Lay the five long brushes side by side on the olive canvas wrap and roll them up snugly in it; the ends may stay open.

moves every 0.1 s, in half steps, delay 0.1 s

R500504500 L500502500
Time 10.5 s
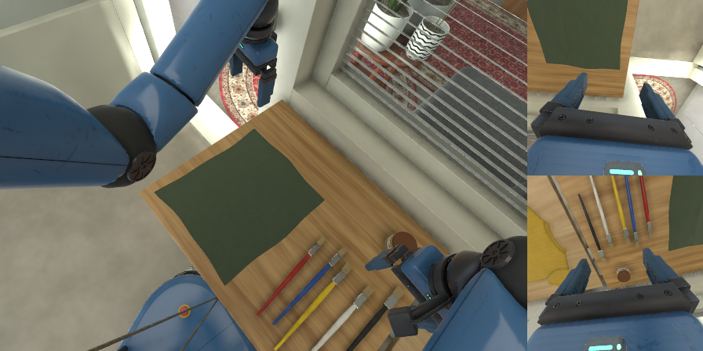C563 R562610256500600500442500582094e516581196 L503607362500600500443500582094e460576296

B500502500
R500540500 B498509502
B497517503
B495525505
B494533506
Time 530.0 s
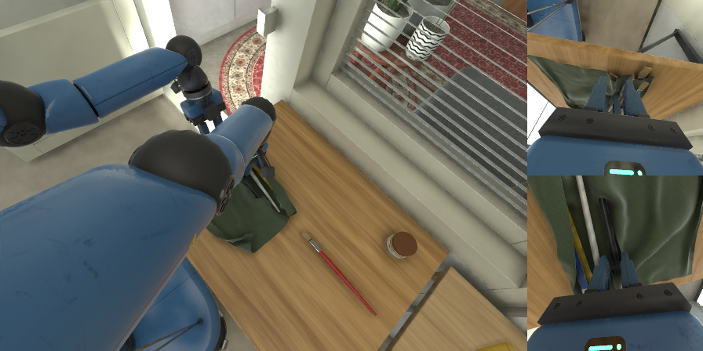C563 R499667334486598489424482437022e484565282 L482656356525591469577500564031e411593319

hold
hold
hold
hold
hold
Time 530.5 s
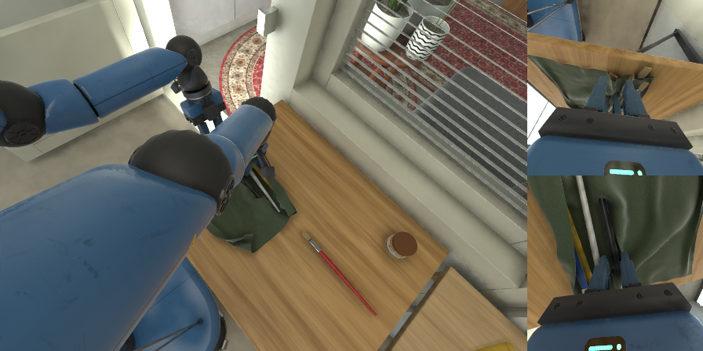C563 R499667334486598489424482437022e484565282 L482656356525591469577500564031e411593319

hold
hold
hold
hold
hold
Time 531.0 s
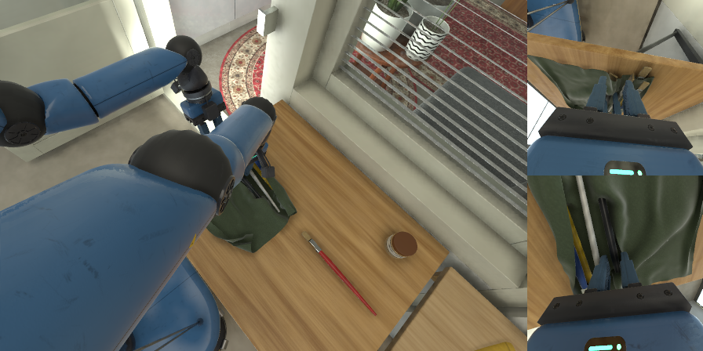C563 R499667334486598489424482437022e484565282 L482656356525591469577500564031e411593319

hold
hold
hold
R500540500500500500490
R500540500500500500490e494516487
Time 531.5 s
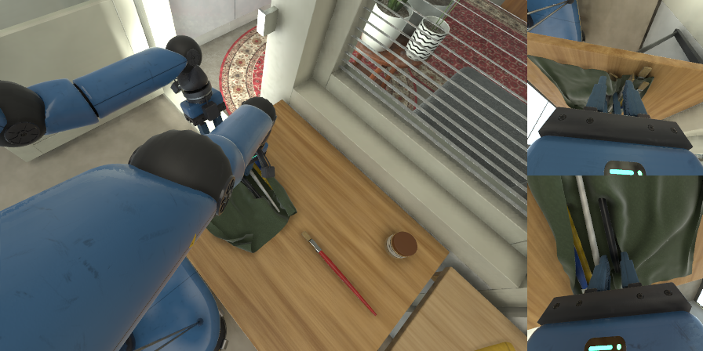C563 R499667334486598489424482437022e484565282 L482656356525591469577500564031e411593319

R500538500500500500490e493520484
Re497508492
R500538500500500500492e500498500
R500540500500500500492e500498500
R500540500500500500492e500500500
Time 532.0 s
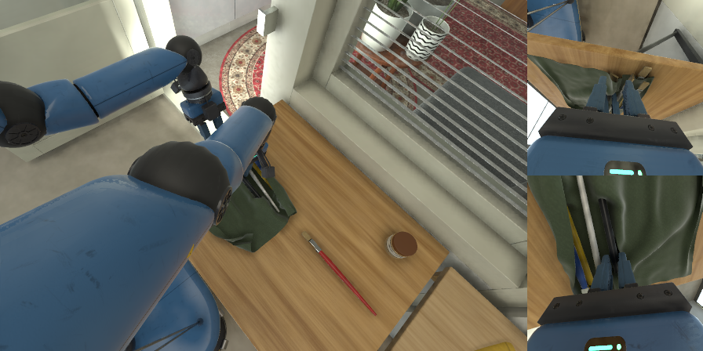C563 R499666334486598489424482437015e483568280 L482656356525591469577500564031e411593319

R500540500500500500492e499500497
Re499500497
Re500498500
Re500498500
Re498500499
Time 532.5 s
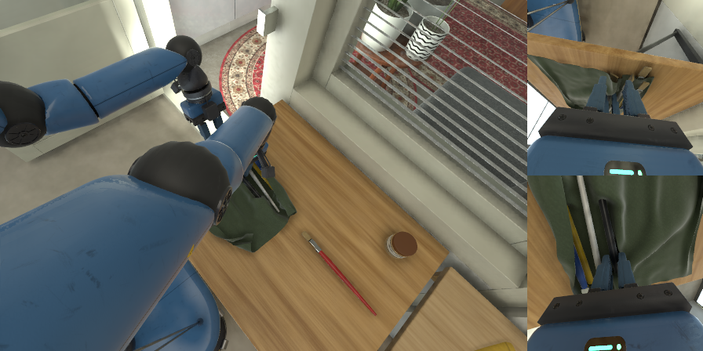C563 R499667334486598489424482437015e483568280 L482656356525591469577500564031e411594319

Re499500497
R506514513 L500504500
hold
R502530505503500497500
R498538499508500490500
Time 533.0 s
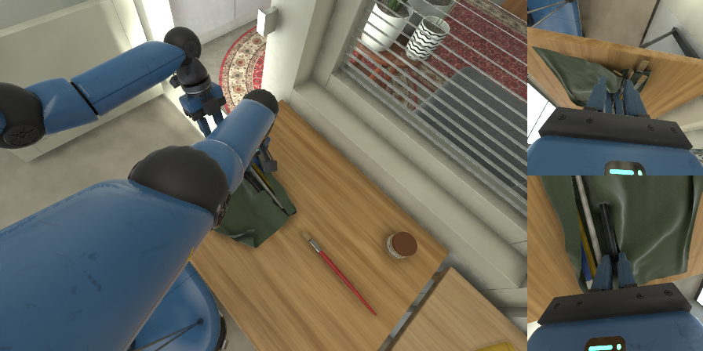C563 R500663336486598489424482437015e483569279 L482651356526592469577500564031e410594319

R498534499513500484500
R501532498517500479500
R501530498520500476500
R500532500522500472500
R499532502522500470500
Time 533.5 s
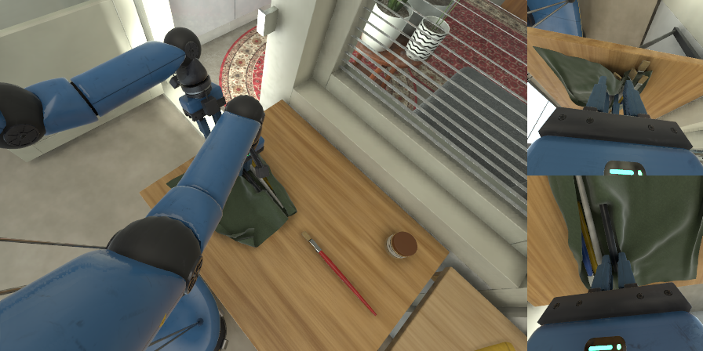C563 R500661335501600502423502436015e474584263 L482651356525591468577500564031e410594319

R500530500524500471500
R498532499524500473500
R500532500524500473500
R500532500524500471500
R500532500524500471500
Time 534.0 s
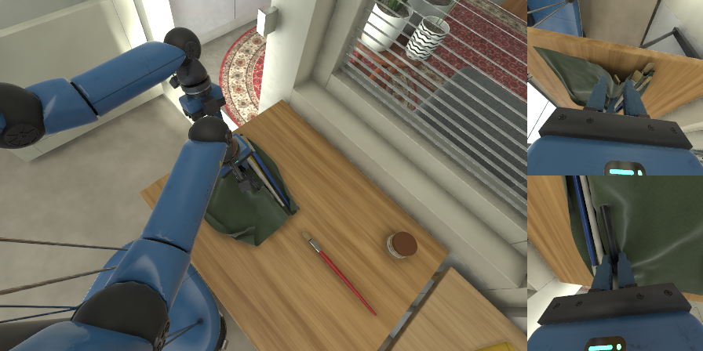C563 R500659336528593524428536441015e466593246 L482651356525591468577500564031e410594319

R500532500522500472500
R500532500521500474500
R500534500515500482500
R500538500507500492500
hold
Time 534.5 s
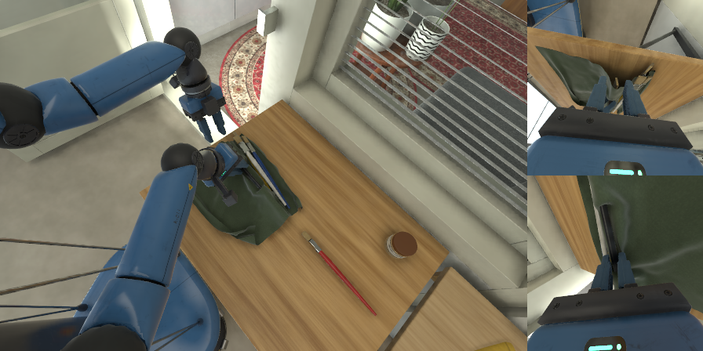C563 R500657336548578540440563450015e461596236 L482651356525591469577500564031e410594319

R500540500
hold
hold
hold
hold
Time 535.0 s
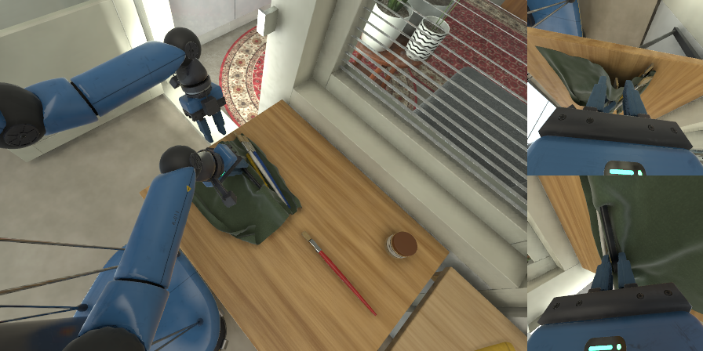C563 R500657336549577541441564451015e461596236 L482651356525591469577500564031e410594319

hold
hold
hold
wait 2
L501538498500500500503
R500540500 L507540492497500497500
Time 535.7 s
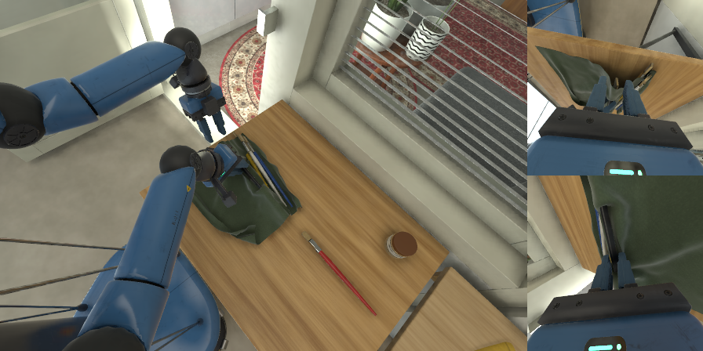C563 R500657336549577541441564451015e461596236 L482651356525591469577500564031e410594319

R500542500 L514540486494500493497
R500546500 L518544481492500493500
R500548500 L520548476490500492492
R500550500 L524552473492500493500
R501550498 L523554475
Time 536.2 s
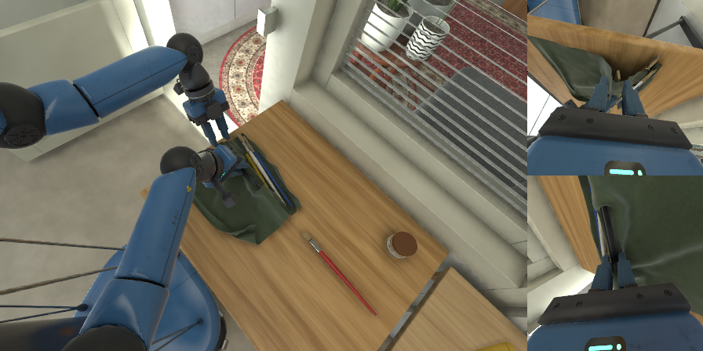C563 R500659336549577541441564451015e461596236 L486652352530588463577500564026e411594319

R501548498 L517556479
R500548500 L513558484
R500548500 L508560490
R500546500 L504562495
R500544500 L501560498
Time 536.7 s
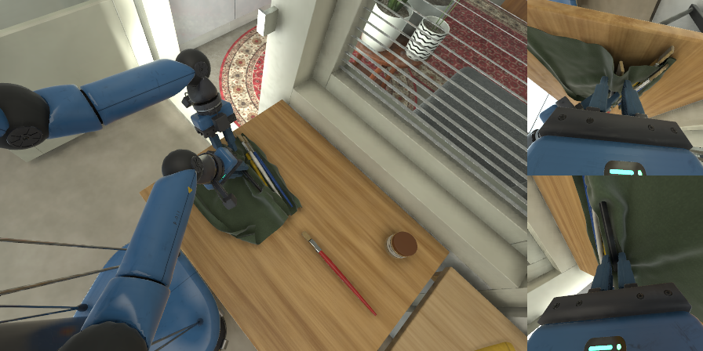C563 R500661336549577541441564451015e462595237 L490657346532587462577500564026e413593319

L498560499
L500558500
R500540500 L500554500
L500552500
L498550499
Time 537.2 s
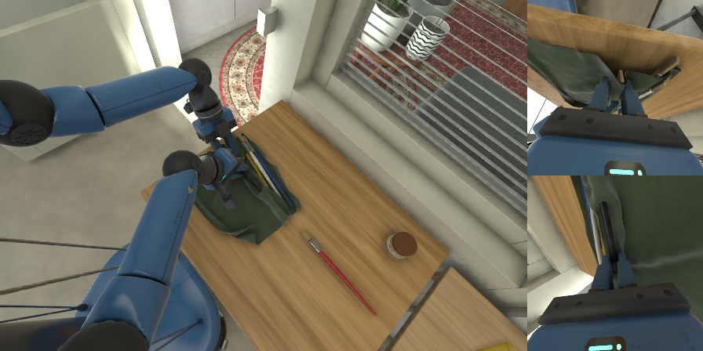C563 R500662336549577541441564451015e462595238 L491662346532587462577500564026e414593320

L498546499
hold
hold
hold
hold
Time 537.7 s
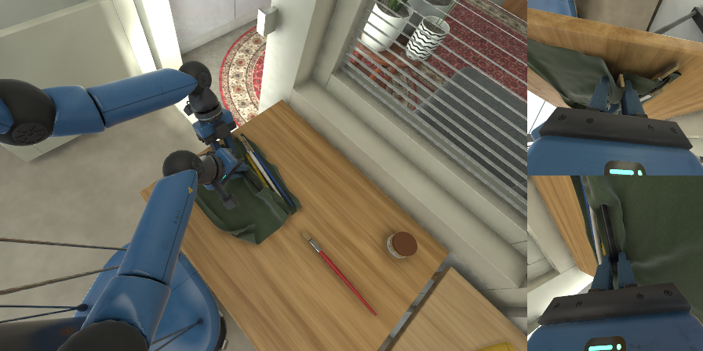C563 R500662336549577541441564451015e462595238 L490664346532587462577500564026e414593320

hold
hold
hold
hold
hold
hold
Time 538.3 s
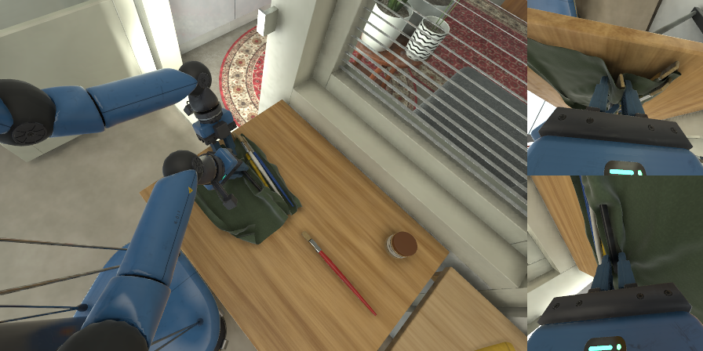C563 R500662336549577541441564451015e462595238 L490664346532587462577500564026e414593320

hold
hold
hold
hold
hold
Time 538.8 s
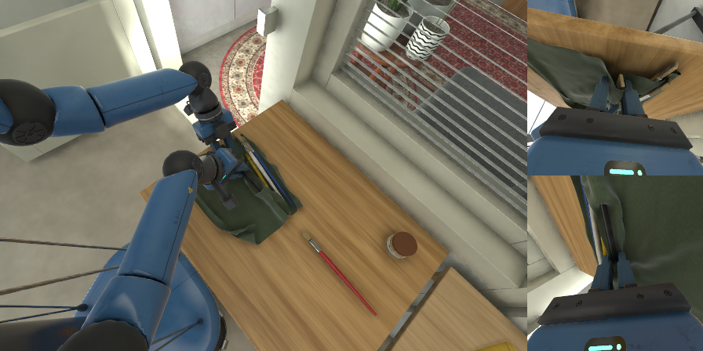C563 R500662336549577541441564451015e462595238 L490664346532587462577500564026e414593320

hold
hold
hold
hold
hold
